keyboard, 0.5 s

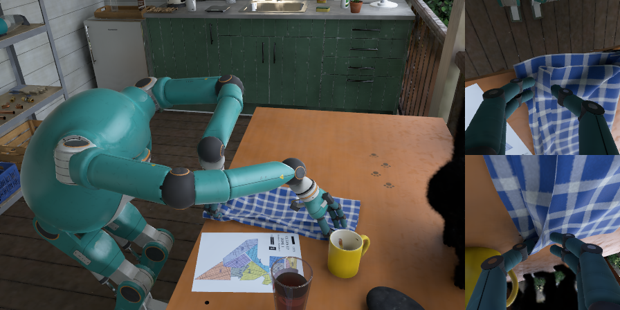R 265 757 869, 57 82 -3, 34 -20 92, 23, tips 0 -21 145, 12 20 146, -12 19 147. L -71 758 987, 4 98 19, 45 -19 87, 25, tips 0 21 145, 12 -20 147, -12 -22 146. Camera 783, -2 50 86, 100 4 0

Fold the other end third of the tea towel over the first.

R> a19 r14 s9 k2 e1 z9 thumb 0 -3 0 index 0 4 0 middle 0 3 0 L> a3 r13 s17 k2 e1 j1 z7 thumb 0 1 0 index 0 -2 0 middle 0 -2 0
